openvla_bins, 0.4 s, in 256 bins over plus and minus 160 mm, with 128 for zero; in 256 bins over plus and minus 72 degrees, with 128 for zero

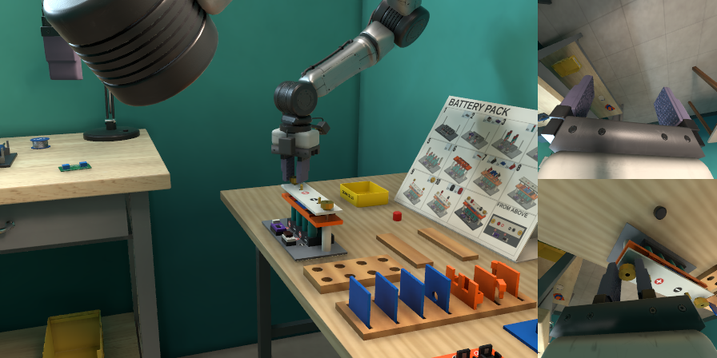R 60 -8 1242, 1 96 27, 85 13 -51, 24. L -228 -143 701, 1 96 27, -23 26 -94, 94. Base. Camera 439, -1 -96 -26

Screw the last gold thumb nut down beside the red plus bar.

129 128 127 129 213 151 38 128 128 128 128 128 128 255 128 128 128
